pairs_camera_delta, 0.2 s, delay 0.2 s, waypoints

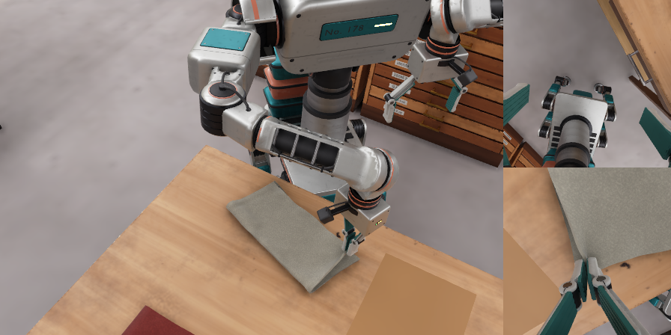R 222 178 1135, 0 66 75, -59 -61 54, 2. L 383 -123 1157, 0 67 74, -97 17 -16, 144. Camera 1009, 0 -67 -74

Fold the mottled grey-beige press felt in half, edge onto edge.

R: position x=+2 y=+7 z=+7 rotation rx=-0.1 ry=+0.0 rz=-0.1 grip=+15 | L: position x=+0 y=+0 z=+0
